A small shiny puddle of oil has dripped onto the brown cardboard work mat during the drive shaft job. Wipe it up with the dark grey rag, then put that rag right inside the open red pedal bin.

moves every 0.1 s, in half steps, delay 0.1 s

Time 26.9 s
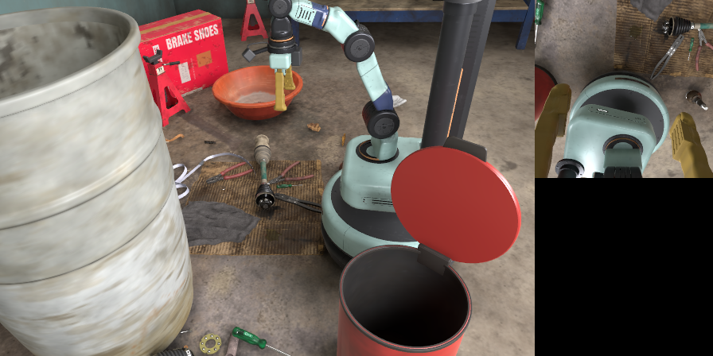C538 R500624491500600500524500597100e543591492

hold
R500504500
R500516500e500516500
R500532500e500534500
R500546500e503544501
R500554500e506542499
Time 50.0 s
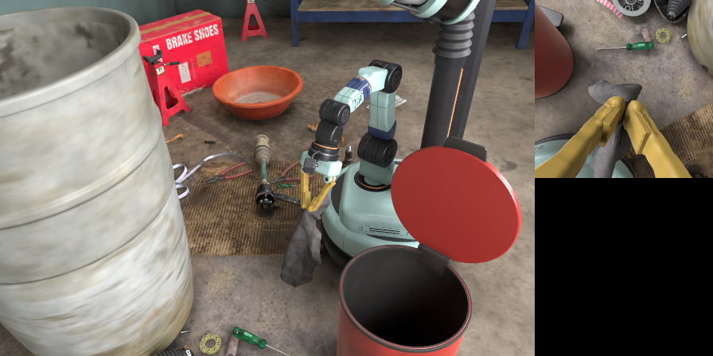C538 R509667434471590468426500567002e560612491

hold
hold
hold
hold
hold
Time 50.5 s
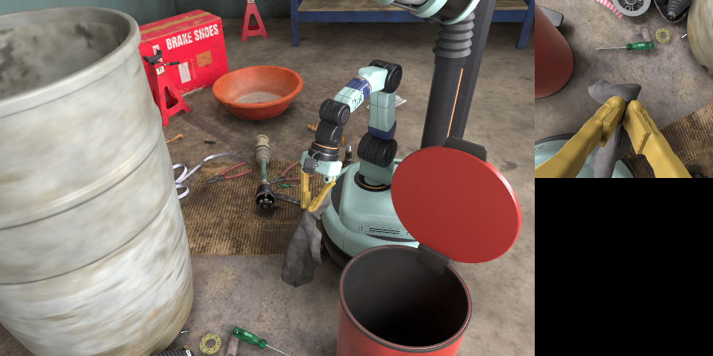C538 R509667434471590468426500567002e560612491

hold
hold
hold
hold
hold
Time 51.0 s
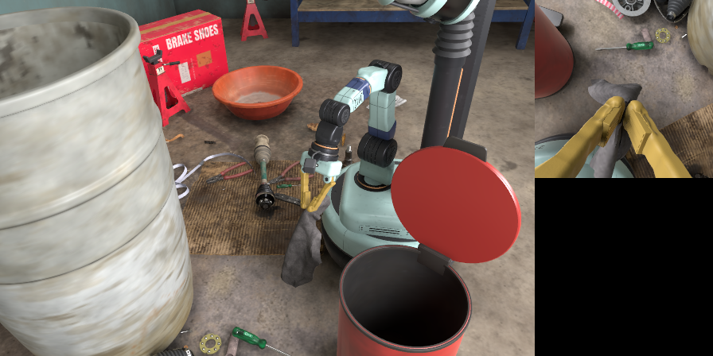C538 R509667434471590468426500567002e560612491

hold
R500498500
R500494500
R500486500e500488500
R499478498e500476500
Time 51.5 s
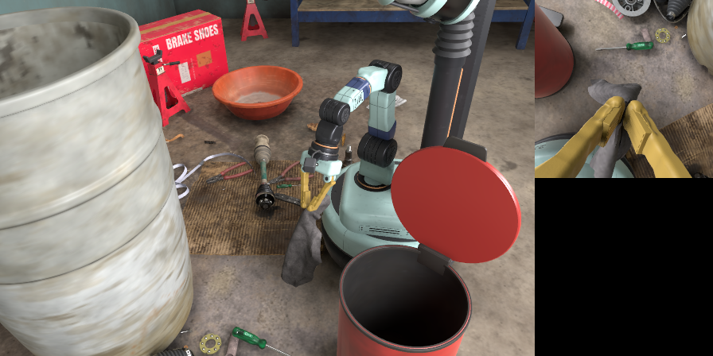C538 R509667434471590468426500567002e560612491

R500470500e500466500
R500464500e500462500
R500454500e501458502
R500448500e500456500
R500446500e500456500
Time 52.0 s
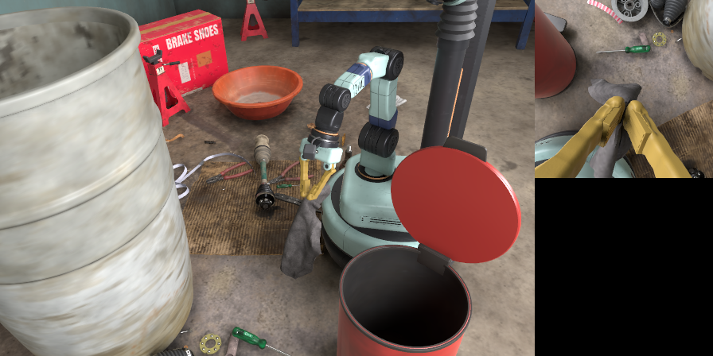C538 R509657434471590468426500567002e560604491

R500452500e500456500
R500456500e500456500
R500456500e500456500
R500456500e501456502
R500458500e501456502
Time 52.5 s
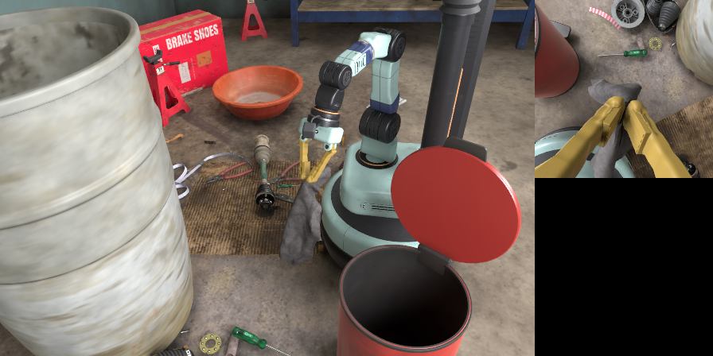C538 R509644434471590468426500567002e560592491

R500458500e500456500
R500456500e500456500
R500456500e500456500
R500456500e500456500
R500458500e501456502
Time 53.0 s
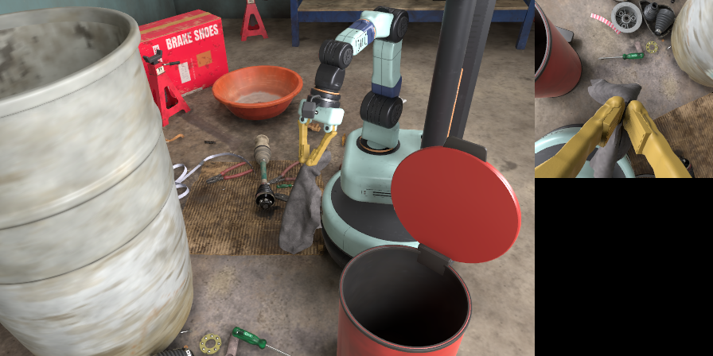C538 R509633434471590468426500567002e560581491

R500456500e501456502
R500456500e501456502
R500454500e501456502
R500454500e500456500
R500458500e501456502
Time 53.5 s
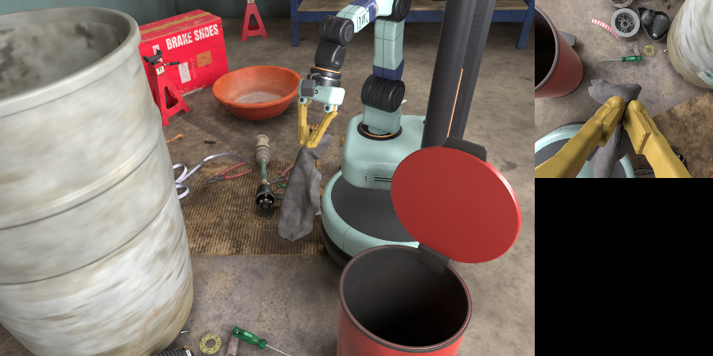C538 R509621434471590468426500567002e560569491

R500458500e501456502
R500458500e501456502
R500454500e501456502
R500456500e501456502
R500456500e501456502
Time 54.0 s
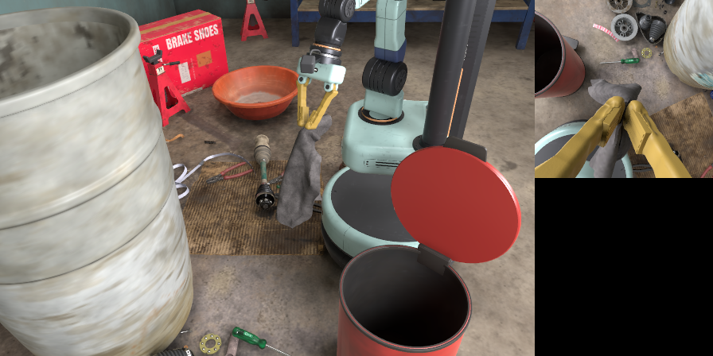C538 R509610434471590468426500567002e560558491

R500456500e501456502
R500456500e501456502
R500456500e501456502
R500458500e501456502
R500462500e501456502
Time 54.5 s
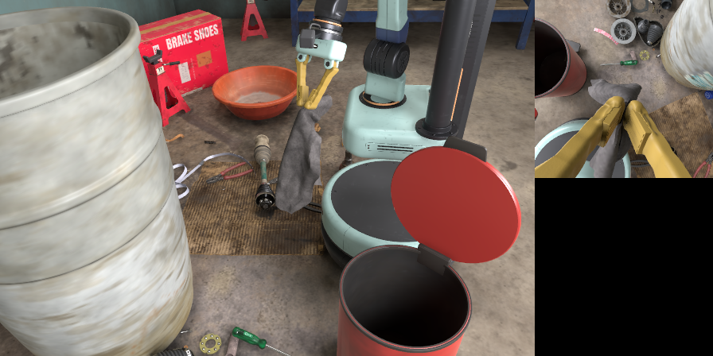C538 R509598434471590468426500567002e560546491

R500470500e501458502
R501480502e501470502
R500488500e501486502
R500494500
hold
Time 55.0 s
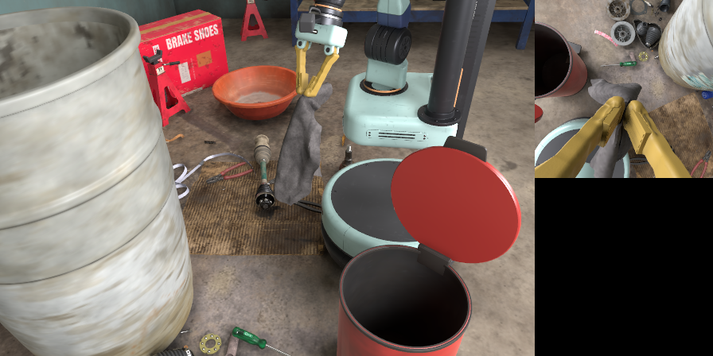C538 R509593434471590468426500567002e560538491

hold
hold
hold
hold
hold
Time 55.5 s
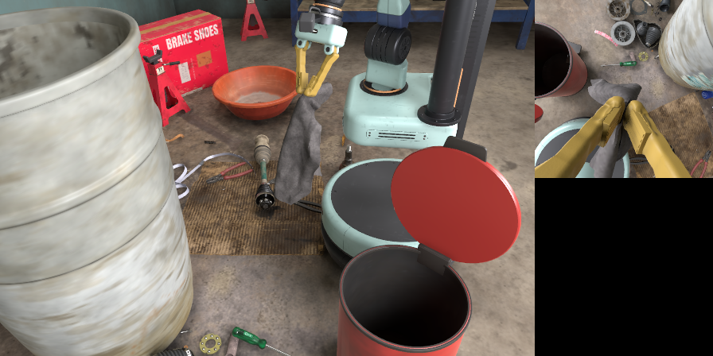C538 R509593434471590468426500567002e560538491

R501498497498498501500
R500496491498496501500
R502496484496494500500
R505494476494492501500
R512492468492488501500
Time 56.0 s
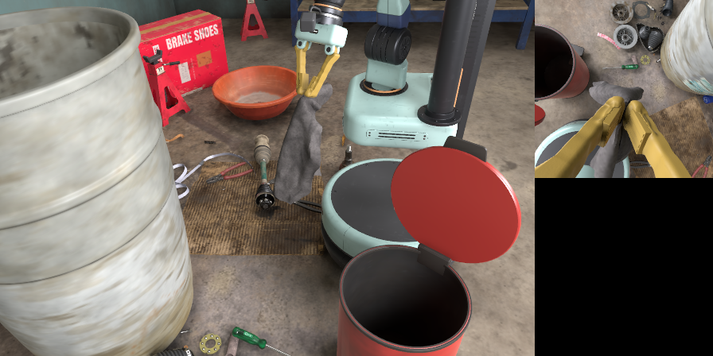C538 R509592432472590465424501565002e560538490

R520490461491484500500
R530490454491478500500
R537488446488476499500
R548486441487472499500
R558486435487470499500
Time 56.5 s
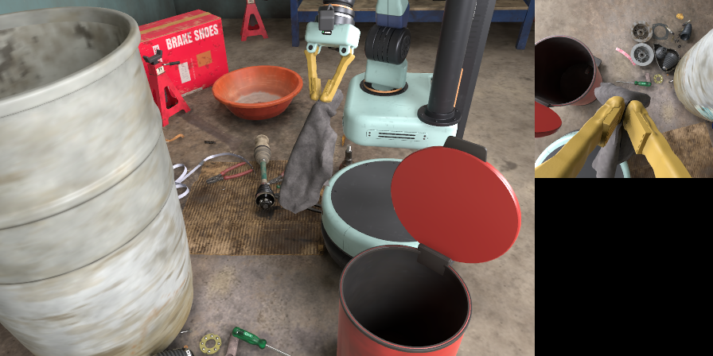C538 R516590420479586454414506551002e559538489

R568486432490468498500
R576486434494468496500
R578486435496468495500
R581486436499470494500
R579490436506474493500
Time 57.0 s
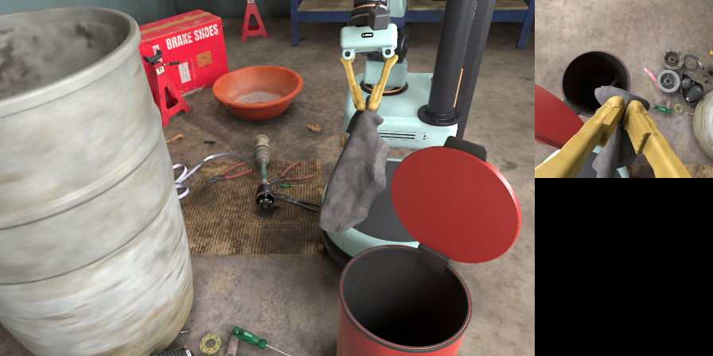C538 R535586403494584446404509525002e557539483

R574494436509478491500
R565502440511480491500
R556512444511482491500
R545526454511488491500
R535540460512492492500
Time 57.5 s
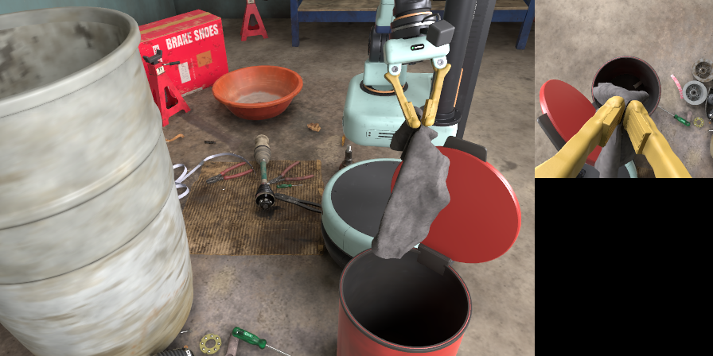C538 R552587387508589455401514509002e556546464

R525552467510494493500
R515566474508494494500
R504580481505496496500
R497590488504498498500
R489596494
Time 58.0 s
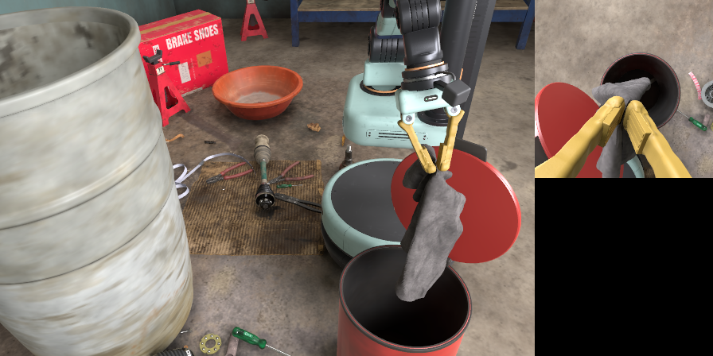C538 R556604380515592463402518506002e555556452

R486602498
R483604501
R483604501498500501500
R483604501
R483606501
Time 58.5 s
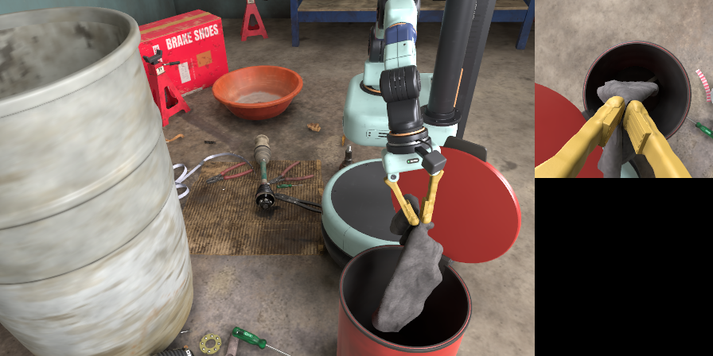C538 R553631379515592463402518505002e553560449

R483606501498500501500
R483604501
R483600501
R485594500
R485584500
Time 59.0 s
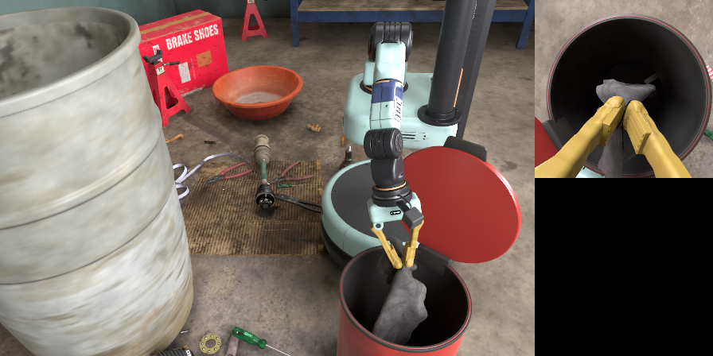C538 R549658379515592463402519505002e550573442

R487572501
R489560500497500499500
R491548500
R494536501
R496526500
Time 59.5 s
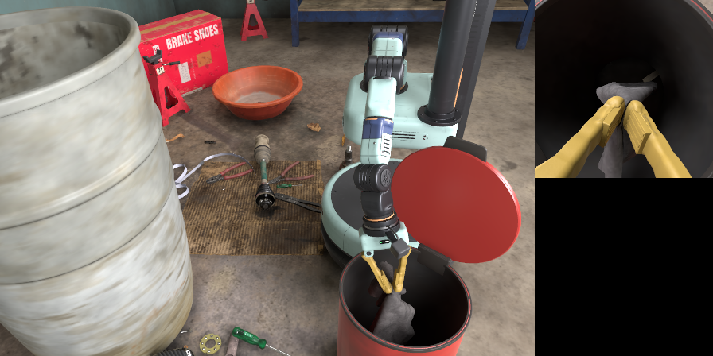C538 R546675379516591462402519505002e547587439

R497514499
hold
hold
hold
hold
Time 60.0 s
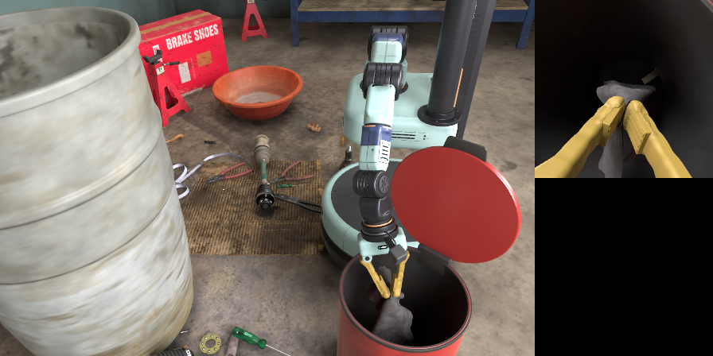C538 R546677379516591462402519505002e547591439

hold
hold
hold
hold
hold
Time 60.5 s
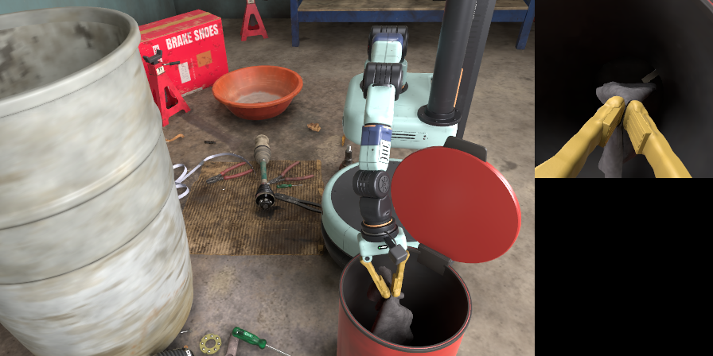C538 R546677379516591462402519505002e547591439

hold
hold
hold
hold
hold
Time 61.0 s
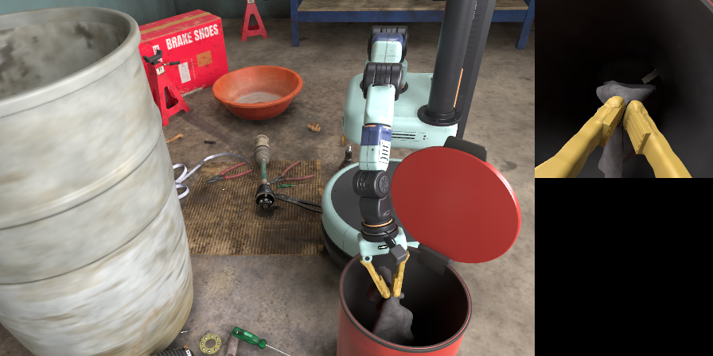C538 R546677379516591462402519505002e547591439

hold
hold
hold
R500498500500500500540
R500498500500500500540
